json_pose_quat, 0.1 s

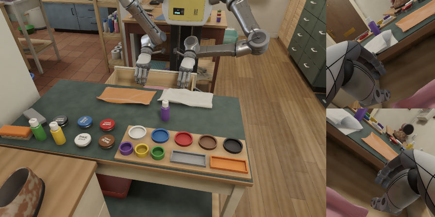R 564 -182 780, 31 -6 -95, 95 -8 31, 29, tips 15 28 134, 25 74 135, 7 74 135, -11 74 132. L 570 19 780, 34 -9 -94, -94 2 -34, 30, tips 15 -28 134, 25 -74 135, 7 -74 135, -11 -74 132. Base. Camera 1506 62 1376, -77 -11 -63, -15 99 0
{"right": {"position": [0.564, -0.182, 0.780], "rotation": [0.127, 0.727, 0.667, 0.097], "gripper": 0.029, "thumb": [0.015, 0.028, 0.134], "index": [0.025, 0.074, 0.135], "middle": [0.007, 0.074, 0.135], "ring": [-0.011, 0.074, 0.132]}, "left": {"position": [0.570, 0.019, 0.780], "rotation": [0.092, -0.683, 0.708, -0.151], "gripper": 0.030, "thumb": [0.015, -0.028, 0.134], "index": [0.025, -0.074, 0.135], "middle": [0.007, -0.074, 0.135], "ring": [-0.011, -0.074, 0.132]}, "base": [0.000, 0.000, 0.000]}

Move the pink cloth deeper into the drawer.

{"right": {"position": [0.560, -0.183, 0.803], "rotation": [0.127, 0.728, 0.667, 0.096], "gripper": 0.030, "ring": [-0.011, 0.075, 0.132]}, "left": {"position": [0.566, 0.019, 0.803], "ring": [-0.011, -0.074, 0.131]}}
